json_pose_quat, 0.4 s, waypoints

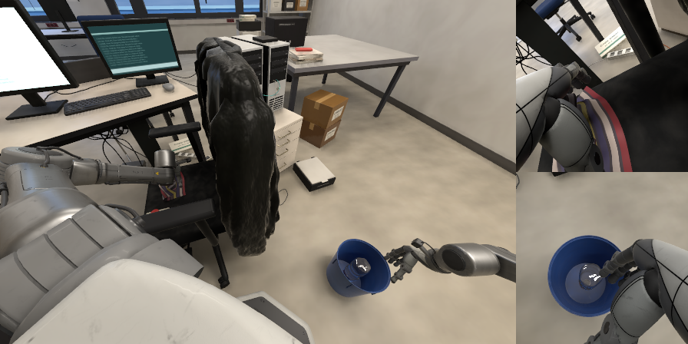R 540 -272 477, -44 27 -86, 88 -7 -47, 91, tips 10 -3 134, 25 105 136, 7 105 136, -11 105 132. L 431 735 498, 0 -1 -100, -45 -89 1, 104, tips 6 39 115, 25 -142 111, 7 -143 112, -12 -143 108. Camera 122 44 1177, 59 37 -72, 53 -85 0
{"right": {"position": [0.540, -0.272, 0.477], "rotation": [0.253, -0.728, -0.632, 0.081], "gripper": 0.091, "thumb": [0.010, -0.003, 0.134], "index": [0.025, 0.105, 0.136], "middle": [0.007, 0.105, 0.136], "ring": [-0.011, 0.105, 0.132]}, "left": {"position": [0.431, 0.735, 0.498], "rotation": [0.004, 0.972, -0.233, -0.001], "gripper": 0.104, "thumb": [0.006, 0.039, 0.115], "index": [0.025, -0.142, 0.111], "middle": [0.007, -0.143, 0.112], "ring": [-0.012, -0.143, 0.108]}}

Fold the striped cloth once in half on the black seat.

{"right": {"thumb": [0.010, -0.002, 0.134], "ring": [-0.011, 0.105, 0.131]}, "left": {"position": [0.431, 0.735, 0.467], "rotation": [0.005, 0.971, -0.238, -0.001], "thumb": [0.006, 0.040, 0.114], "index": [0.025, -0.142, 0.112]}}
